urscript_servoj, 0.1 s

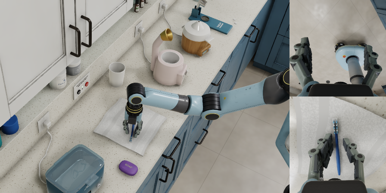R joints 46 21 62 16 -107 -77, 579 -426 15, 0 0 -100, 92 -39 0, 24. L joints 48 0 55 0 -101 0, 616 241 -24, 0 0 -100, 0 -100 0, 104. Torso joints 446. Camera 965 681 1430, -25 -65 -71, -96 27 9
servoj([0.8045, 0.3665, 1.0825, 0.2776, -1.8756, -1.3416]) # right
rq_move(196) # right
servoj([0.8450, -0.0005, 0.9622, -0.0009, -1.7698, -0.0002]) # left
rq_move(0) # left
set_torso([0.446])

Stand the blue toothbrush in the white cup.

servoj([0.8041, 0.3658, 1.0841, 0.2772, -1.8768, -1.3409]) # right
rq_move(254) # right
